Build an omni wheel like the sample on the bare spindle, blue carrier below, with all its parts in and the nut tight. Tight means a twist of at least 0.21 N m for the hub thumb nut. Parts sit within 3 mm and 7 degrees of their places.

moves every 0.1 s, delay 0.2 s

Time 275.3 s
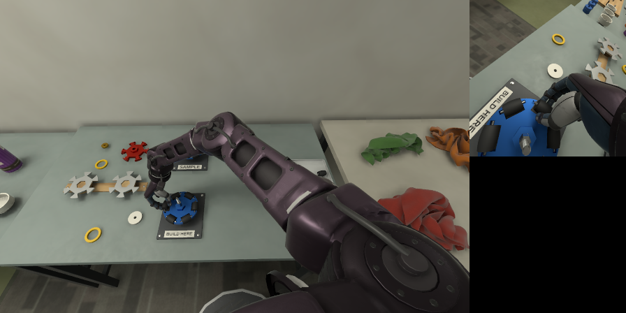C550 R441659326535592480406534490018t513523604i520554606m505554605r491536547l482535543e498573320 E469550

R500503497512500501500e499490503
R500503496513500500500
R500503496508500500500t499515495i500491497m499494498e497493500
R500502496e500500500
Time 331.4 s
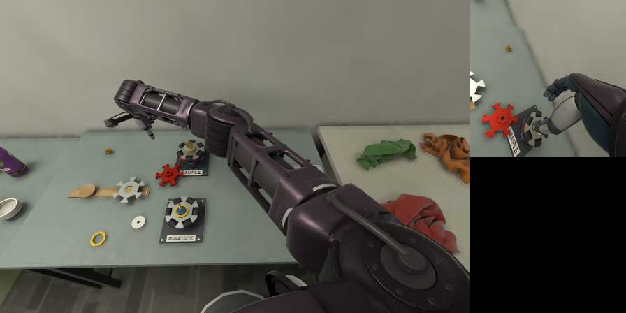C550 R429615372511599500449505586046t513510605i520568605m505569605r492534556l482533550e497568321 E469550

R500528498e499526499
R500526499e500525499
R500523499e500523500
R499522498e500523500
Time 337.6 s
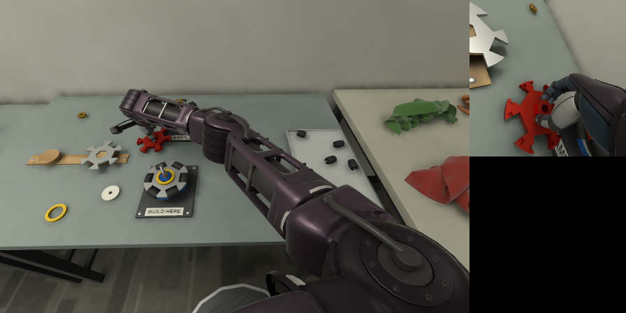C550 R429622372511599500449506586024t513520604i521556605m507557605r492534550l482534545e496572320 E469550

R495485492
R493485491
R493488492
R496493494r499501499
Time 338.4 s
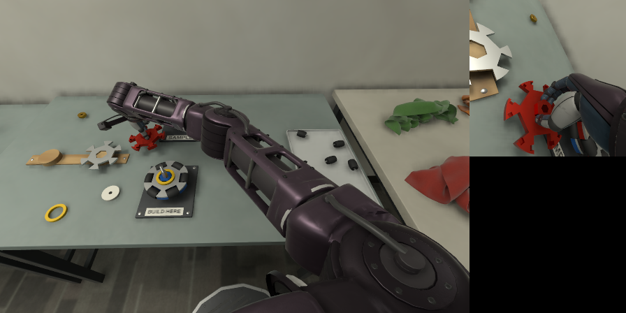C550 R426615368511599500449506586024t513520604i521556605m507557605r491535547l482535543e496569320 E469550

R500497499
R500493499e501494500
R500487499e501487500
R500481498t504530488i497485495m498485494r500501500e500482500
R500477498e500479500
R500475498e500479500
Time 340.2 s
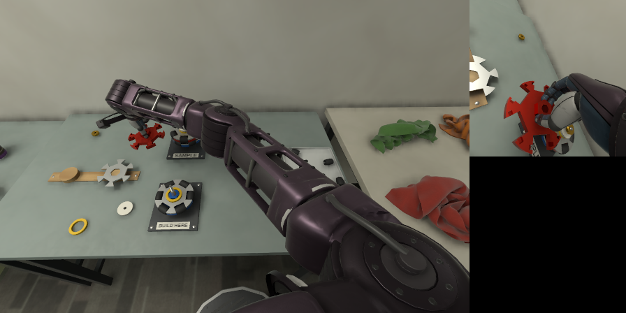C550 R426613368511599500448506586024t513520604i520557605m505557605r491536547l482535543e496568320 E469550

R499480498e499481499
R500479498e500480500
R500480499e501480499
R500481499e500481499
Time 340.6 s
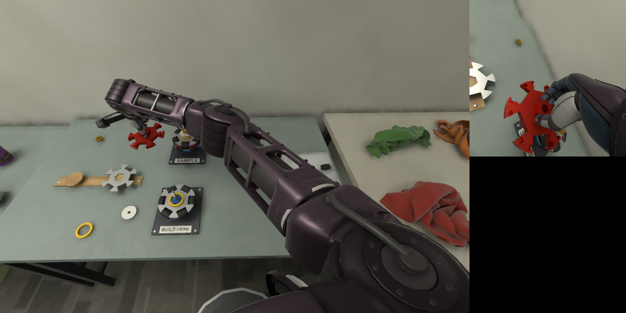C550 R426613368511599500448506586024t513520604i520557605m505557605r491536547l482535543e496568320 E469550

R500484498e499483499
R500489498e500487499
hold
hold
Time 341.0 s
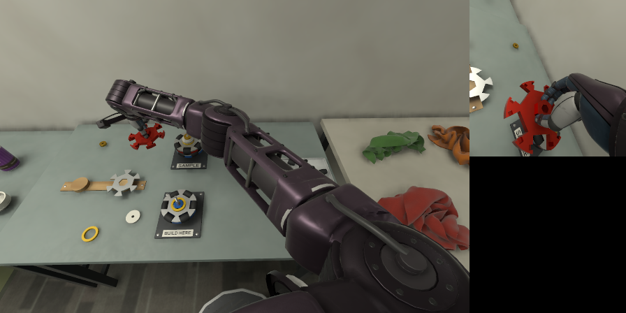C550 R426614368511599500449506586024t513520604i520557605m505557605r491536547l482535543e496568320 E469550

hold
R499497499
hold
R501498496500499501500
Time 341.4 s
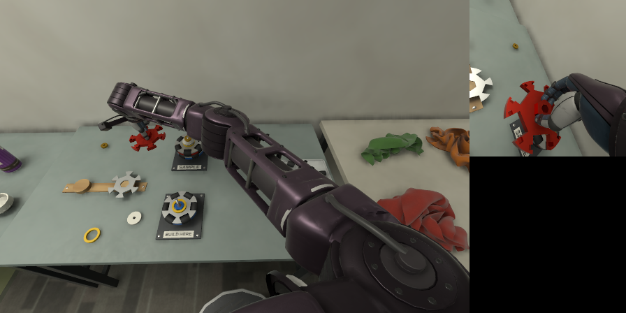C550 R426616368511599500448506586024t513520604i520557605m505557605r491536547l482535543e496569320 E469550

R506500489500492501500
R512503480500486501500t503529489
R517506472500483502500
R520508467500482502500
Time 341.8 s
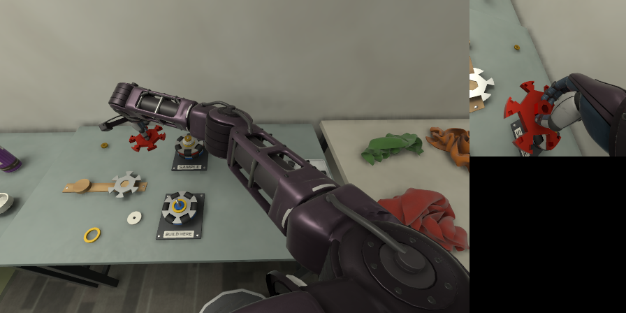C550 R427615367510599501445505583024t513520604i520557605m505557605r491536547l482535543e499570322 E469550

R520509465499482502500
R520509465499481501500
R520509465499482501500
R520510466499482501500e532505502
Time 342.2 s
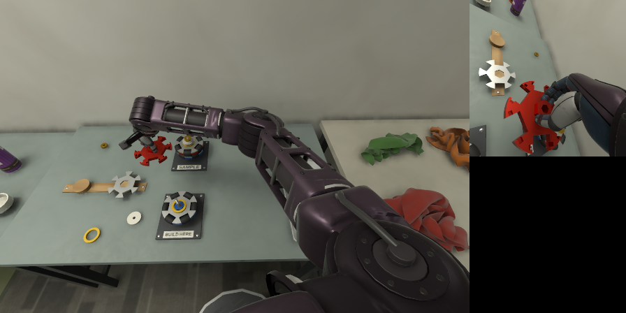C550 R435619354507600504425503566024t513520604i520556605m505556605r491536547l482535543e516576326 E469550

R519512467498482501500
R520514468498482501500
R519516468498482501500
R518518469499482501500
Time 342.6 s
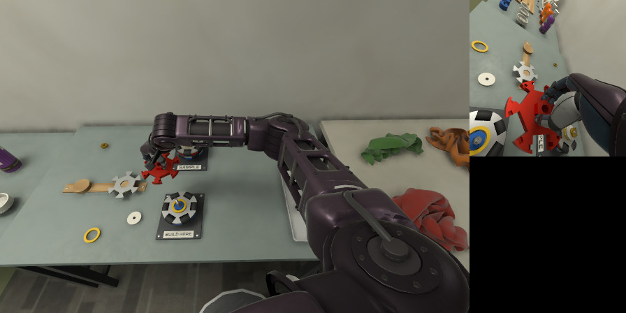C550 R443624341504600504410502544024t513520604i520556605m505556605r491536547l482535543e530580327 E469550

R515520473499482501500
R511521478498482501500
R506520486498483501500
R502516494499486501500t502529489
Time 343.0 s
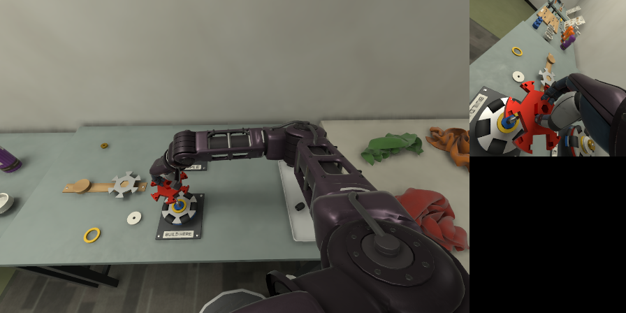C550 R451632329502600504402501520024t513520604i520556605m505556605r491536547l482535543e540583325 E469550

R500509498
hold
R500499499500500500500
hold
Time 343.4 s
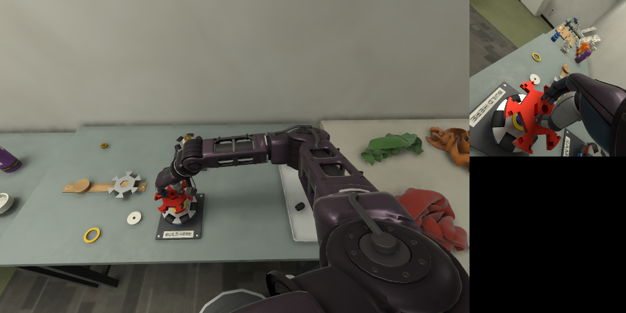C550 R452639325500600502400500500024t513520604i520556605m505556605r491536547l482535543e541585324 E469550

hold
R500499498499498500500
R500501497499496500500
R500509498
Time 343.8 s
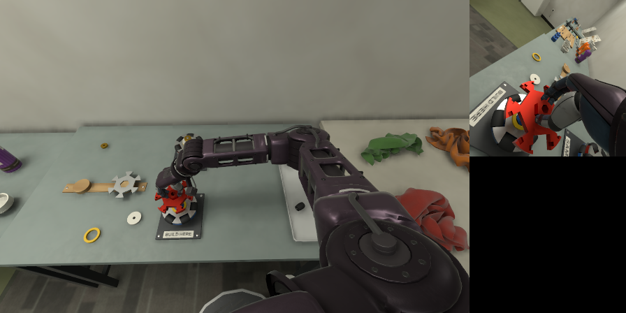C550 R452639326500600502400500500024t513520604i520556605m505556605r491536547l482535543e541585324 E469550

R500517498
R500519499
R500515498
R500511498
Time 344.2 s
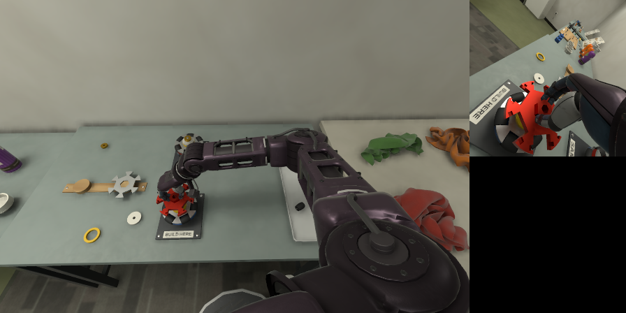C550 R453644325500600501400500497024t513520604i520556605m505556605r491536547l482535543e541586324 E469550

R500507498
hold
R499500498
hold
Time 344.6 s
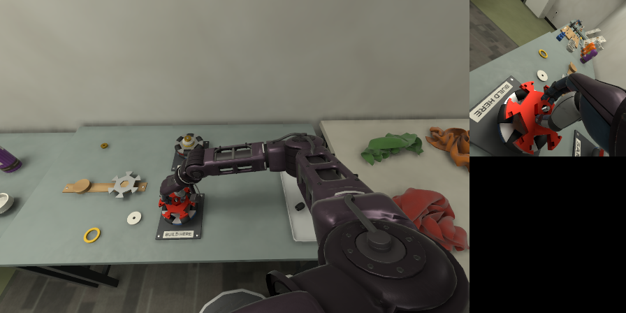C550 R453649325500600501400500497024t513520604i520556605m505556605r491536547l482535543e540589323 E469550

hold
R499504499499500500500
R499510500497501500500
R499511500
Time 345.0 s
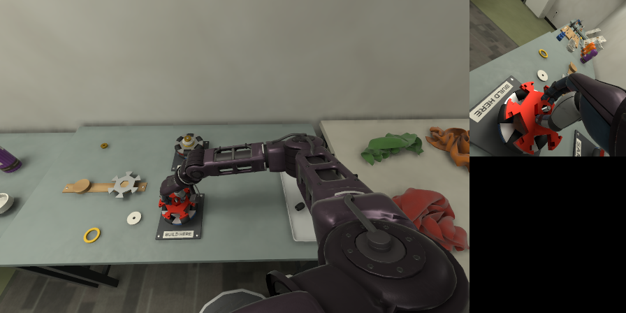C550 R453649325500600501400500497024t513520604i520556605m505556605r491536547l482535543e540589322 E469550

R499508500499500501500
R500504499
hold
hold
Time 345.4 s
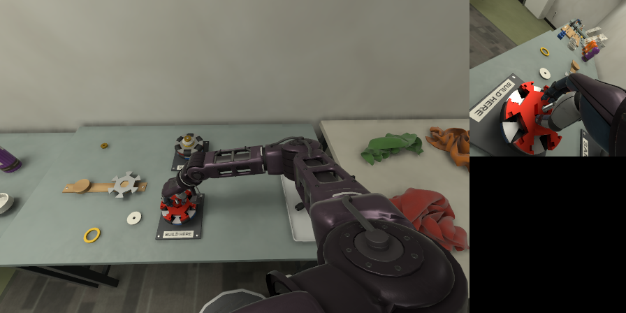C550 R453653325499600498400499497024t513520604i520556605m505556605r491536547l482535543e539591322 E469550

R499501499t501516496i499492498m500493497
Rt500501500i500499500m500499500
Rt500498500i500502500m500502500
Rt500496500i500504500m500504500
R500501499t500491500i500511500m500511500r500500501l500500501
Rt500490500r500500503l501498502
Ri500507500r500499504l500498504
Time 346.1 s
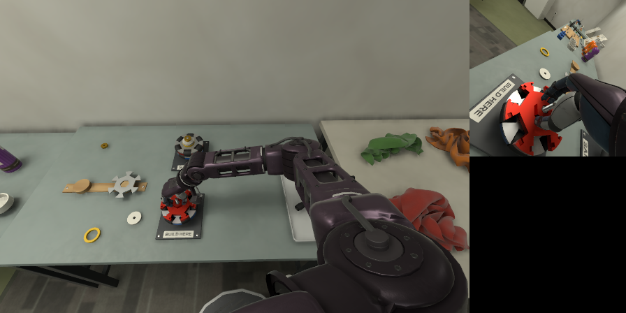C550 R452653325499600498400499497029t512517605i520558605m505558605r491536547l482535543e539591322 E469550

Rt500494499m500502500r500498506l500499503
Rl500499503
Rl500500504
Rt500501500r500500502
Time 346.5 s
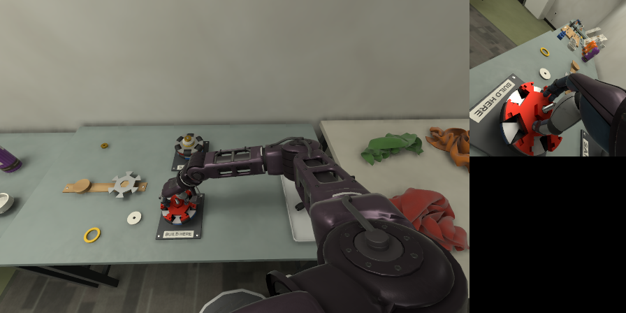C550 R453653325499600498400499497046t512509604i520568605m505568605r492535551l482533546e539591322 E469550

R500500499t500503501l500500501
R501494500t500504501l501500501
R502485502e503489506
R506477512500502500500
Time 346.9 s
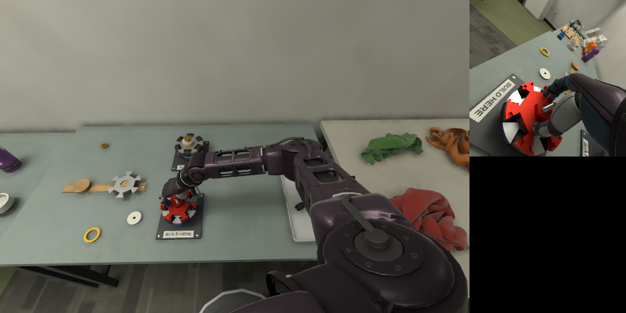C550 R453653325499600498400499497047t512509604i520568605m505568605r492534555l482533549e540591322 E469550

R512476526500503500500
R519479536500505500500
R524484541500507499500
R529489543501509500500
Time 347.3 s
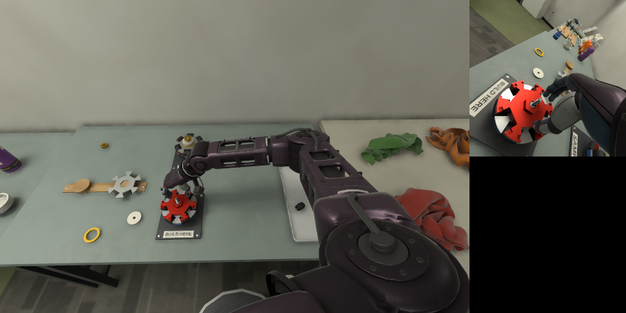C550 R456645331499600498400499500044t512511605i520568605m505568605r492534555l482533550e543586324 E469550

R533494543501510500500
R536497541500511500500
R539498539500513499500
R540500535500515499500
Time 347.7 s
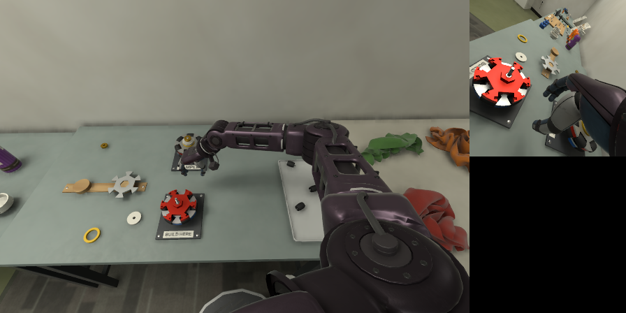C550 R467641349499600498401499512044t512511605i520568605m505568605r492534555l482533550e550581324 E469550

R542501533501515500500e521492495
R545502531501516500500
R546503528501517500500
R547504524500517499500
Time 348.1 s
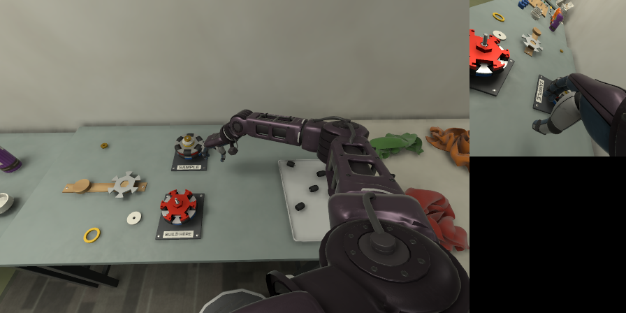C550 R484641365499600498405499532044t512511605i520568605m505568605r492534555l482533550e559579323 E469550

R548503521500517499500
R550503517501518500500
R553504513501518500500
R554504510501518499500
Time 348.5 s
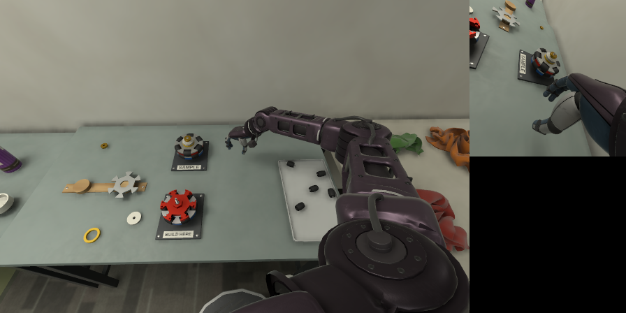C550 R505642377499600499416500555044t512511605i520568605m505568605r492534555l482533550e567577320 E469550

R553505505500518499500
R553507501500517499500
R554508498500517500500
R554508495501516500500
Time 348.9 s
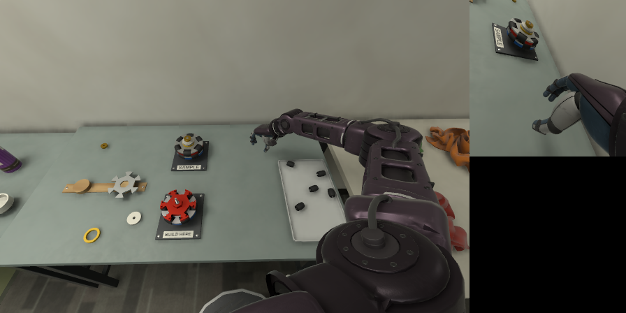C550 R530645382499600500436500577044t512511605i520568605m505568605r492534555l482533550e579573313 E469550

R555509491500515499500
R553510487500514499500
R550510485500513500500
R549511483500511500500
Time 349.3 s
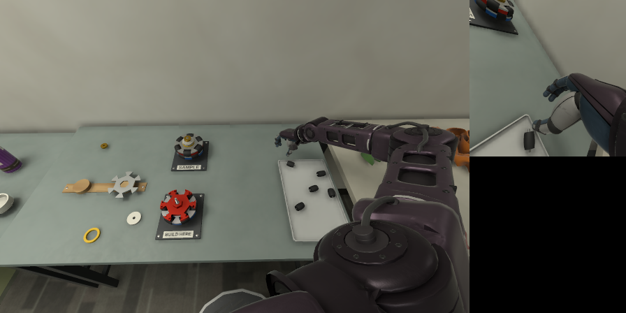C550 R551648381499600500453500588044t512511605i520568605m505568605r492534555l482533550e586570308 E469550

R549513481500510499500
R545515481500508499500
R539515481500506499500
R531516483500505500500
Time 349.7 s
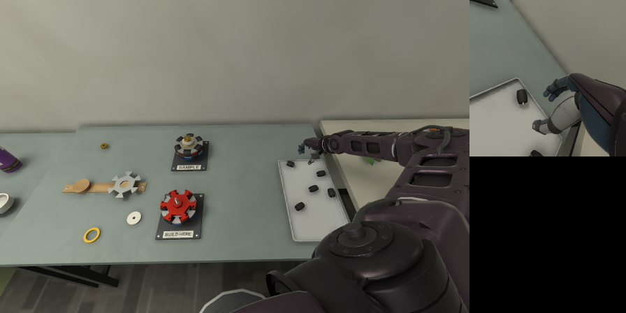C550 R573653374499600500469500595044t512511605i520568605m505568605r492534555l482533550e592566303 E469550

R521516487500503500500
R512515491
R505508495500501499500
R500502498
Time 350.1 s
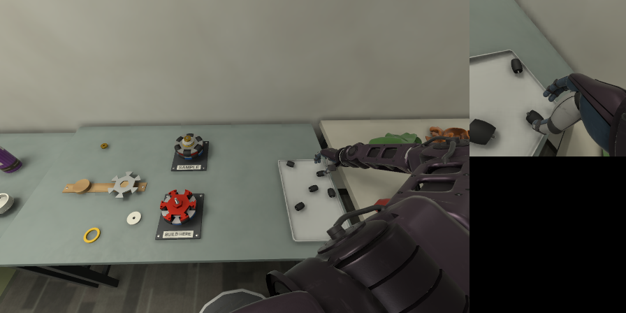C550 R586660368499600500476500597044t512511605i520568605m505568605r492534555l482533550e594569298 E469550

hold
hold
hold
hold
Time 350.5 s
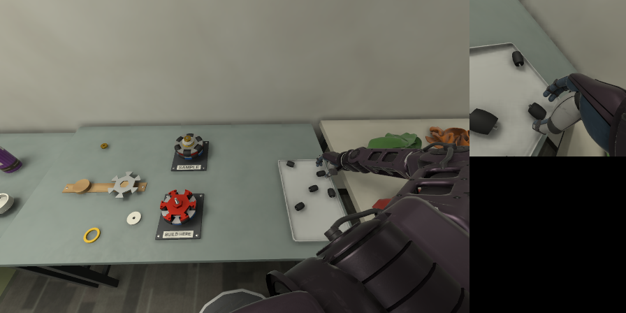C550 R588662367500600500477500597044t512511605i520568605m505568605r492534555l482533550e594571298 E469550

R498499500
hold
R498499500
hold
hold
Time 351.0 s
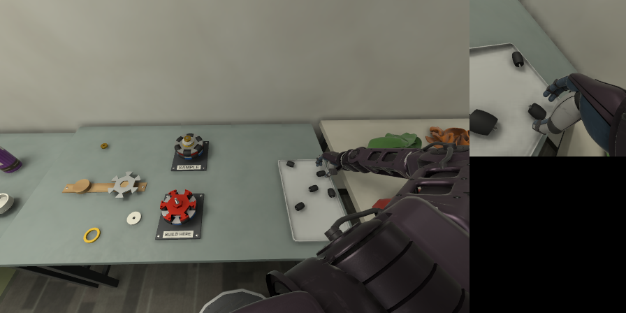C550 R588662367500600500477500597044t512511605i520568605m505568605r492534555l482533550e594571298 E469550

R499506500t500501500i500499500m500499500
R499511500t501510499i499495500m500495499r500500499l500500499
R499512500t500504500i500496500m500496500r500499500l500499500
R499509499t501512498i499493499m500494499r500500499l500500499
R499506499t500499500i500499500m500500501r500500501l500500501
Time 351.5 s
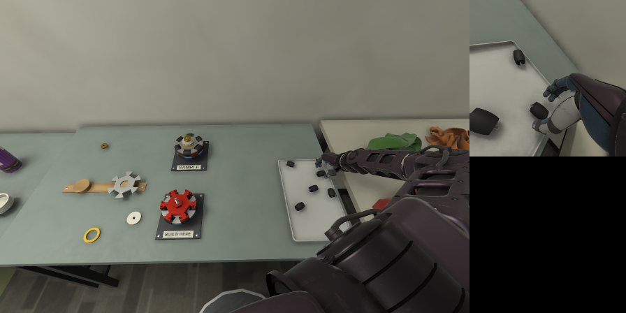C550 R588665367500600500477500597038t513515604i520565605m505565605r492534555l482533550e593575298 E469550

R499504499t500497500
hold
hold
hold
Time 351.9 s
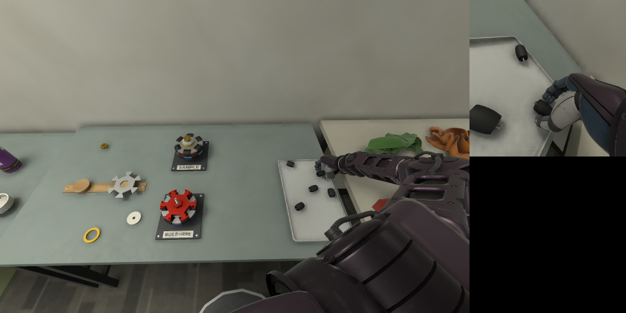C550 R588668367500600500477500597033t513518604i520563605m505563605r492534555l482533550e592578297 E469550

Rt500505500i500495500m500494499
hold
Ri500495500m500494500
Rt500504500i500495500m500495500
Ri500495500m500496500
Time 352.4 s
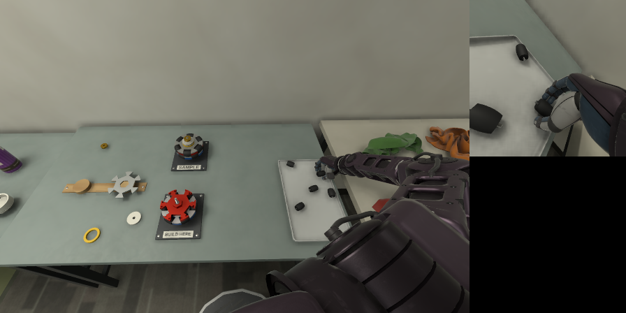C550 R588668367500600500477500597029t513518604i520560605m505560605r492534556l482533550e592578297 E469550

Rt500503500i500495500m500495500
Rt500504500i500495500m500495500
Rt500503499i500499499m500499499
Rt500509498i499497499m500497498r500500498l500500498
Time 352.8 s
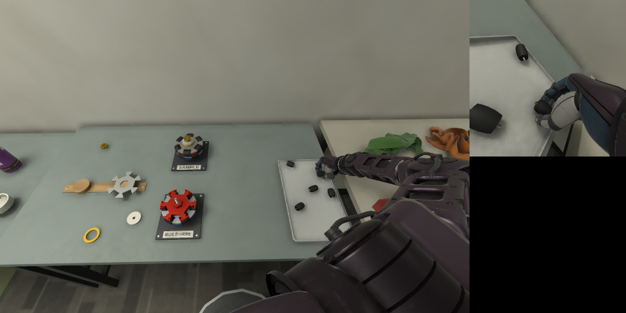C550 R588668367500600500477500597021t513521604i520555606m505555605r492534556l482533550e592578297 E469550

Rt501514496i499494498m499495497l501500498
Rt501515496i499493498m499494498r500500497
Ri499492498m500493498l501500498
Rr500500498
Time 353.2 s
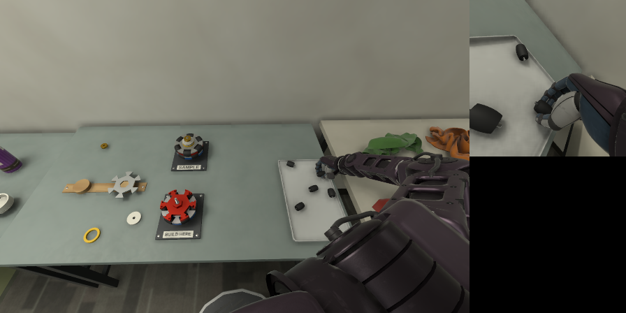C550 R588668367500600500477500597019t513523604i520554605m505555605r492534554l482533549e592578297 E469550

Rr500500498l500500498
Rr500500498l500500498
R499498500
R498493500m499493497r500500498l500500498
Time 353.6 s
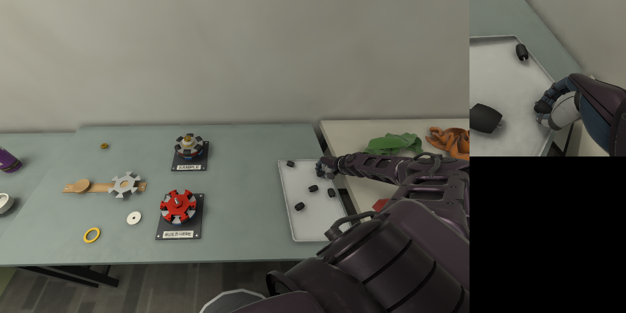C550 R588668367500600500477500597019t513523604i520554605m506554605r492534552l482533547e592578297 E469550

R498487500
R499485500
R499486500r500501498l500501499
hold
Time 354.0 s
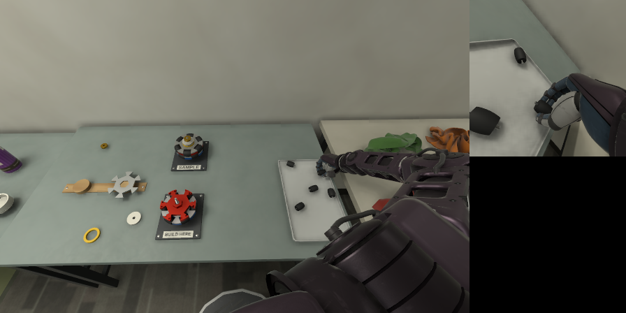C550 R588664367500600500477500597019t513523604i520554605m505554605r492534550l482533545e594573298 E469550

R499497500
hold
Rr500501499l500501499
R498499499
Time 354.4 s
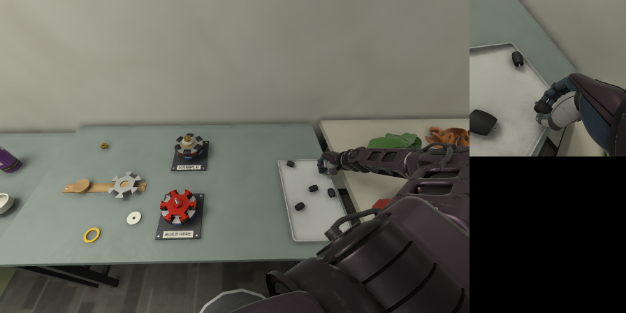C550 R588662367500600500477500597019t513523604i520554605m505554605r492535548l482534544e594571298 E469550

R496498499500499500500
R489494502502492500500
R478490503503485499500
R465488503504482499500
R455486504504481499500
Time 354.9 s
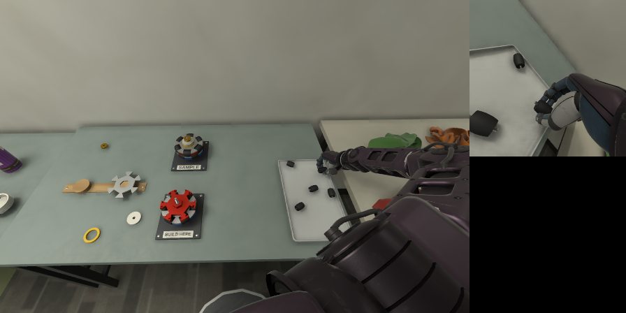C550 R586661367500600501472499596019t513523604i520554605m505554605r492536547l482535543e594571297 E469550

R449487503504481500500
R448489502504481501500
R448491499503481501500
R448491496503481501500
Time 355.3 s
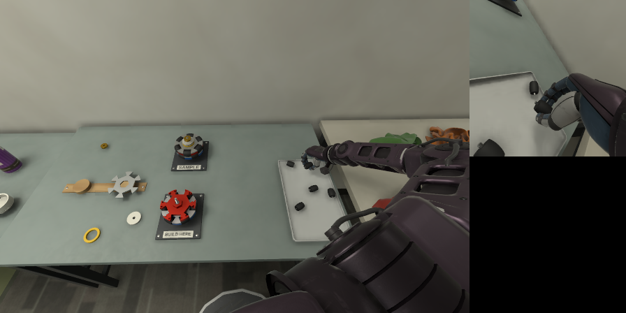C550 R569656369500600507447494585019t513523604i520554605m505554605r492536547l482535543e594569299 E469550

R449491495504480501500
R449492494504480501500e491509508
R449493493504481502500
R448492492504481502500
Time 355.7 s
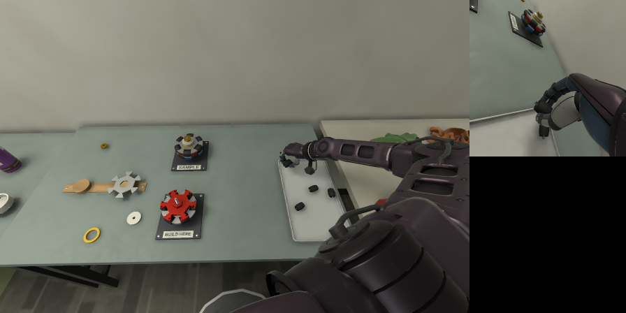C550 R548653368496599512426489566019t513523604i520554605m505554605r492536547l482535543e592572301 E469550

R449493489503481502500
R451493487503481502500
R451493485503480503500
R452492484503481503500
